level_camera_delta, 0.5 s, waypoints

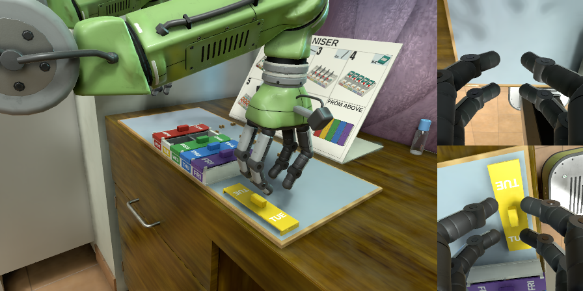R 91 232 425, -1 100 1, -89 0 -46, 20, tips 18 -18 146, 18 18 146, -18 18 147, -18 -18 146. L -161 195 845, 0 100 0, 60 0 -80, 19, tips 18 18 147, 18 -18 147, -18 -18 147, -18 18 147. Base. Camera 309, 2 39 92, 100 -4 0

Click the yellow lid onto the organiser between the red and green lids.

R510508483499482499501i500500500m500500501r500500500 L500500500500500500501t500500500i500500500m500500500r500500500 B500500500
